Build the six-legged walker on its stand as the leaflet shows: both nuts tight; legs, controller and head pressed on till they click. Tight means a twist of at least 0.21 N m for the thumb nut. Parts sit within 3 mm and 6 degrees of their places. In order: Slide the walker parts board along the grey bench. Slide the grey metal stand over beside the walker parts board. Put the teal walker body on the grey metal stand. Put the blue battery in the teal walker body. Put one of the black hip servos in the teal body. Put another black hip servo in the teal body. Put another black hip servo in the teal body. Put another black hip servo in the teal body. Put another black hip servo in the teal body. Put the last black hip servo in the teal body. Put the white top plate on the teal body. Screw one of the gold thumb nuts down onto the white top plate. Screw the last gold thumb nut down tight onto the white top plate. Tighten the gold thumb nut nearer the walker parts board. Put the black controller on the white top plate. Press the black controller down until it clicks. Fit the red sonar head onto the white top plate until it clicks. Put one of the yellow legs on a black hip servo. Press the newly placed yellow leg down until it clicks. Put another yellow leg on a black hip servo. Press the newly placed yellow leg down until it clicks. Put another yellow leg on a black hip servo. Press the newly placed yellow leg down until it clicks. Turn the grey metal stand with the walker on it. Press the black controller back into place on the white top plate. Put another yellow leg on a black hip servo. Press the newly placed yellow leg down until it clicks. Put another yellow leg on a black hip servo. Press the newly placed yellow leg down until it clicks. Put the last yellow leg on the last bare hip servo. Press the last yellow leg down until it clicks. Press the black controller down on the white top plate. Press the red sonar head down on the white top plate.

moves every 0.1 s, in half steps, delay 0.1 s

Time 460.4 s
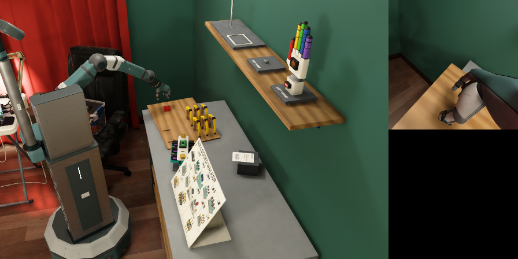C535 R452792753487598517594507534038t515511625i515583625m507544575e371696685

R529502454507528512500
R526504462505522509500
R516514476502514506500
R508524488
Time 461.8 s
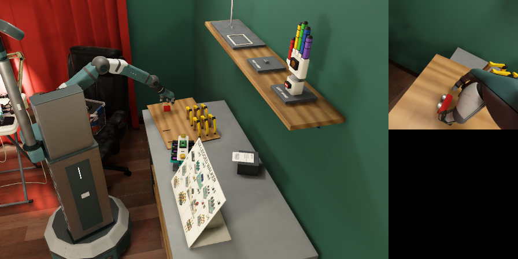C535 R458797744483595525598514515038t515511625i515583625m507544575e376698682

R499530498
R499530498
R500524500
R500512500
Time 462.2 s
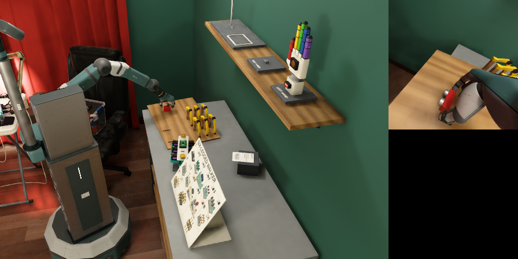C535 R458803744483595526598514514038t515511625i515583625m507544575e377701683

R500504500
hold
Rt500506500i500495500
hold
Ri500495500
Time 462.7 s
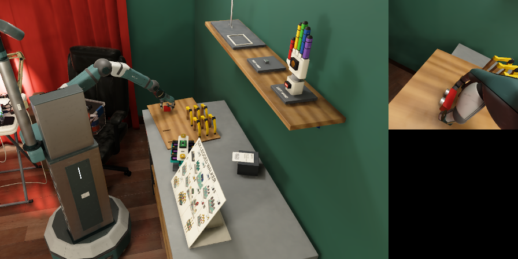C535 R458804744483595526598514514036t515512625i515582625m507544575e378702683

Rt500504500i500495500
Rt500503500i500495500
Rt500503500i500495500
Rt500506499i500494499m500500499
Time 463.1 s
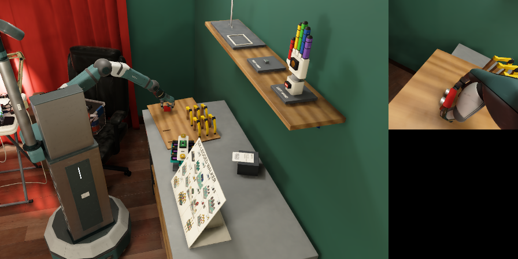C535 R458804744483595526598514514028t515517625i515576626m507544575e378702683

Rt502519496i502482496m500500497
Rt503531491i504471491
Rt503533490i504468490m500500497
Rt503534490i504466489m500500497
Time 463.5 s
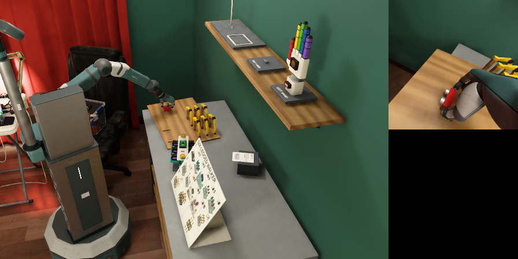C535 R458804744483595526598514514025t515520624i516575625m507544572e378702683

Rm500500497
Rm500500497
Rt502534489m500500497
hold
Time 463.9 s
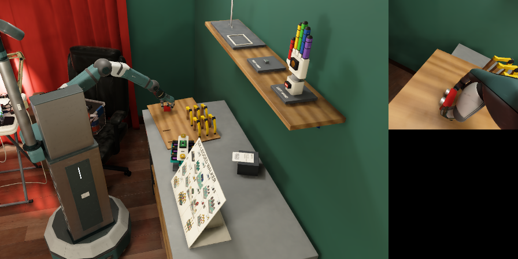C535 R458804744483595526598514514025t515519624i514574625m507544568e378702683

R500498500m500500497
R500490500
R500478500m500500497
R499462498
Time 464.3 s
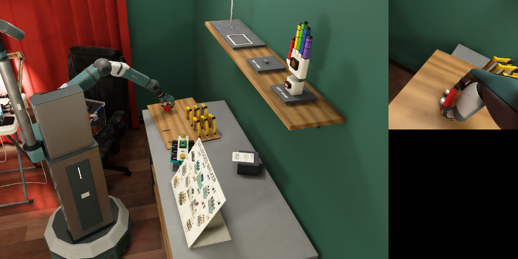C535 R458803744483595526598514514024t515520624i514574625m507544565e378702683

R500444500
R500428500m500501499
R498414501500500500500
R496408498497496500500
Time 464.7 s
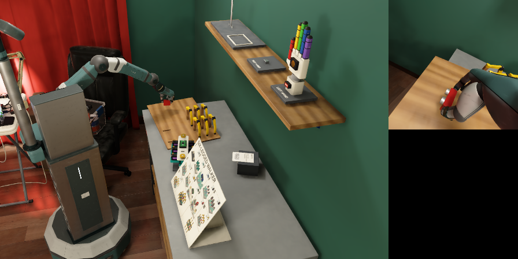C535 R458790744483595526598514514025t515520624i514574625m507544563e375696681

R496410495492488499500
R495436494486480502500
R492466491480474501500
R491488492479470502500
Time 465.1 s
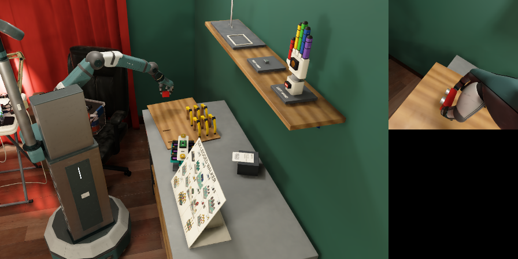C535 R457774742481597517596515523025t515520624i514574625m507545563e371689678

R489496491479468502500
R489500491479468502500
R489500491480468504500
R489500491481466503500
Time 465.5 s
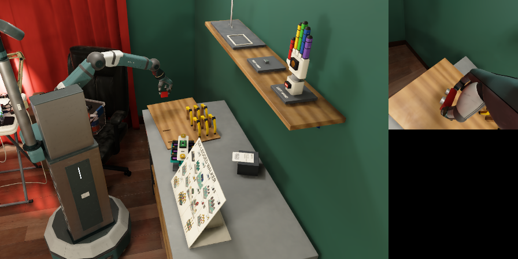C535 R455773739478597496588522542025t515520624i514574625m507545563e371691679

R489500491481466503500
R489500491483466504500
R491500489483466504500
R490502488484466506500
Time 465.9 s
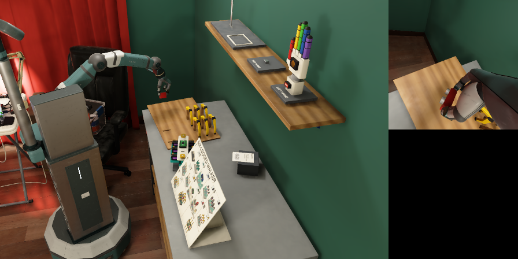C535 R453773736479595478574531560025t515520624i514574625m507545563e373693680

R488500489485466504500
R488500489485466504500t501533489i506466488
R488502489487466506500
R490502488487466506500
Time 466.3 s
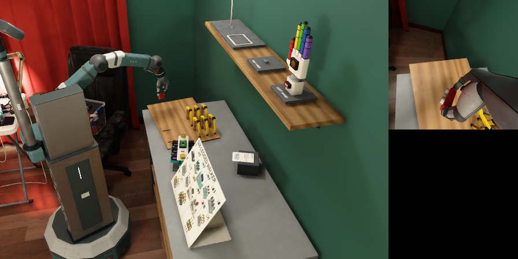C535 R451773733483591462556540573024t513520624i519574626m507545563e374696681

R490500488488466507500
R488498489488466507500t509531490
R488500489488464507500t511531490
R488502486489464509500t513531490i496466487
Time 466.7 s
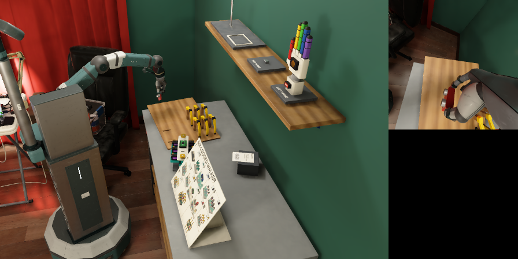C535 R448773730491586450534550580023t509522623i524574626m507545563e375698683

R488502486489466509500
R488500486489466509500
R487500488492464509500i504467488
R487500488492464509500
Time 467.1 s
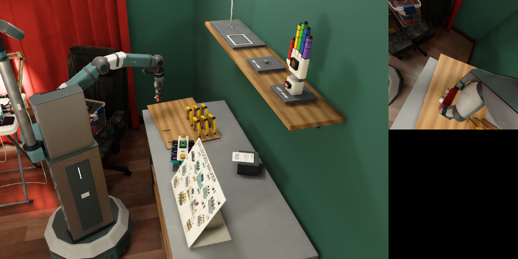C535 R446773727500582443508557582025t519520624i514574625m507545563e375699684

R487500485491464511500
R487500485492466512500t500533489i506467489
R488502486493466511500
R488500486495464512500t499533490
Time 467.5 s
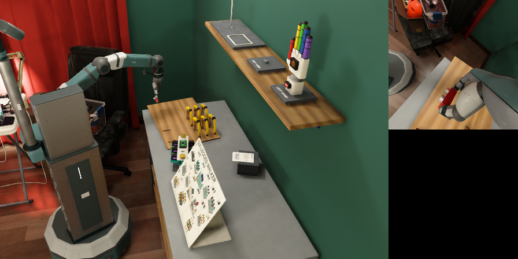C535 R444774724509579439482561577025t520520624i516574625m507545563e376700684

R487500485495464512500
R487500485495466512500
R487498485496466514500
R487500485496466514500
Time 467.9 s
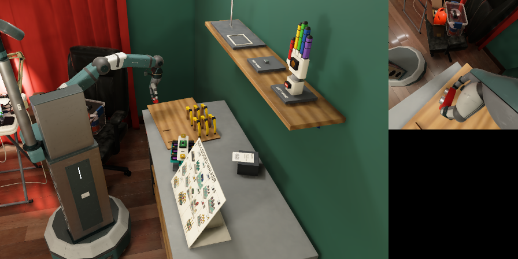C535 R442774721519578440458561567025t516520624i519574626m507545563e375700684

R487500485499466514500
R489498483499464514500
R489498483500464516500t504533489
R489500483499466517500
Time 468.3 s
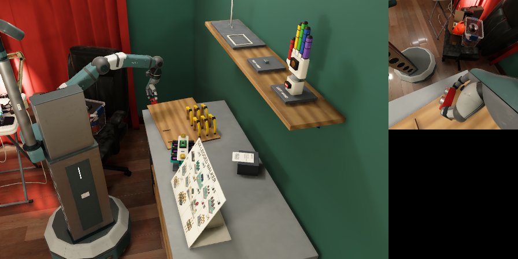C535 R440773717526580445435556552025t516520624i519574626m507545563e375700684

R489500483499468517500
R489500483501468517500
R489498483501466517500
R489498483503466519500
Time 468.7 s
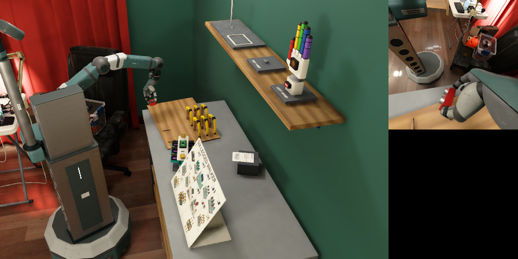C535 R437774714529583453418547533025t516520624i519574626m507545563e375700683

R489498483504468517500t505533489
R489498483504468517500
R489498483504468520500
R490498482504470520500
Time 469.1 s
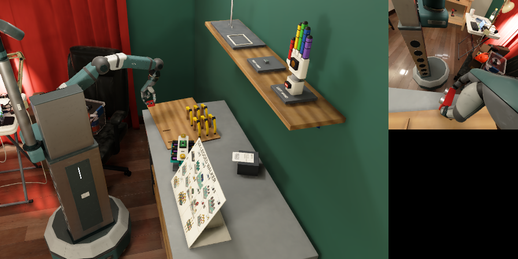C535 R435773710527589463407534513025t517520624i519574626m507545563e376699682

R491498484507470520500
R491498484507474518500
R491500486506478516500
R494500490503484513500
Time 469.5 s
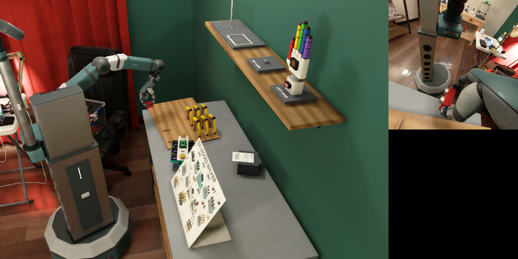C535 R433773707522594472402521494025t517520624i519574626m507545563e376699681

R496500495502488509500
R497498497501494504500t505533489
hold
R500500500500500500500
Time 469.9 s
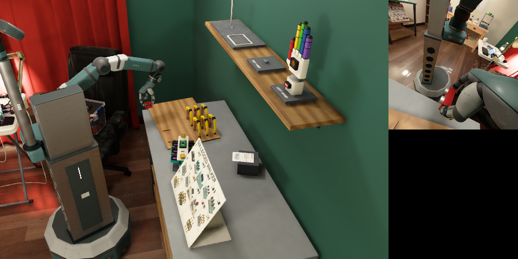C535 R432773706518595475402515487025t518520624i519574626m507545563e377699681

hold
hold
hold
R500480500
R500458500
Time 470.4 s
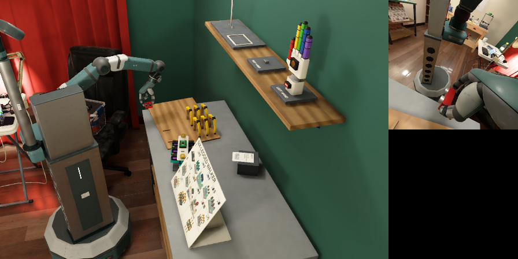C535 R432773706518595475402515487025t519520624i519574626m507545563e377699681

R499442498
R497436500
R498434501
R498432501
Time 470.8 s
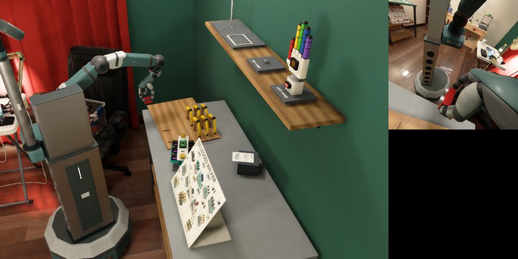C535 R432762706518595475402515487025t519520624i519574626m507545563e375696680

R491434495
R482440491
R480450488
R481464490
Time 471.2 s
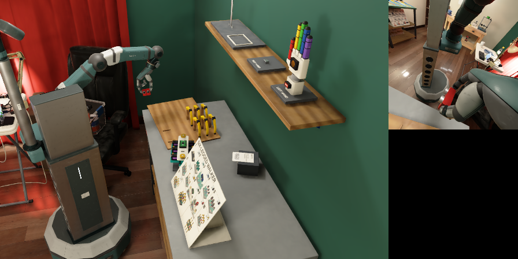C535 R430748705518595476402515487025t519520624i519574626m507545563e373692678

R489482493
R496494498
hold
hold
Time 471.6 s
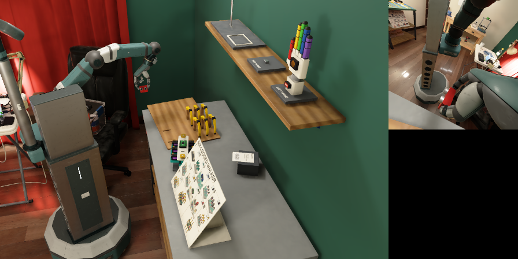C535 R428744704518595475402515487025t519520624i519574626m507545563e370688677

hold
B496500498
B487500495
B478500491
B469500487
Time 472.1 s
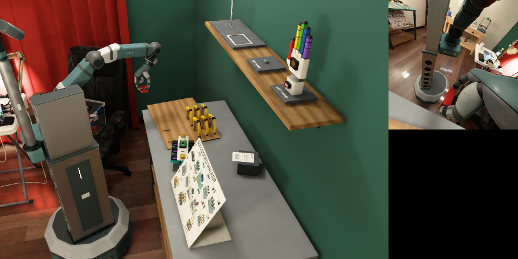C535 R429744702518595475402515487025t519520624i519574626m507545563e372688675

B461501483
B454501480
B447501479
B441501478
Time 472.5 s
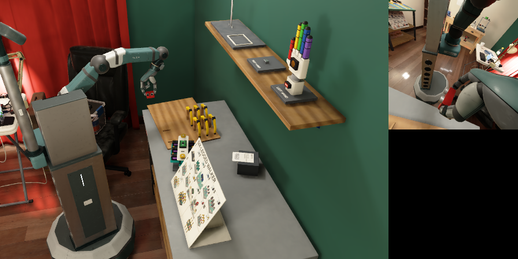C535 R441744684517595474402515492025t519520624i519574626m507545563e383688659

B436502475
B433502474
B431502475
B430502475
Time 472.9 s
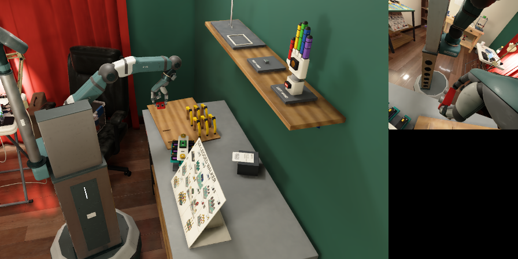C535 R460744652515595473401515499025t519520624i519574626m507545563e399688632

B429502474
B430502474
B433502475
B437502477
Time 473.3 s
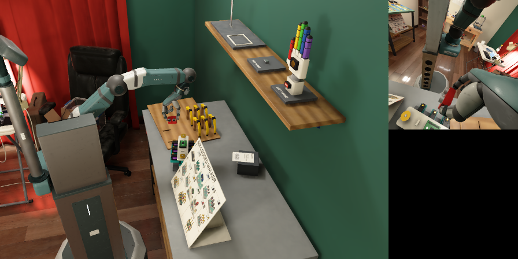C535 R478744616513595472401515507025t519520624i519574626m507545563e416688601

B441501479
B447501481
B454501483
B462501486
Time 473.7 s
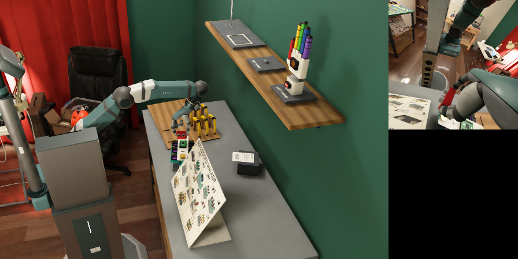C535 R490744584511595472402515513025t519520624i519574626m507545563e427688574

B470501490
B479500493
B487500496
B496500496
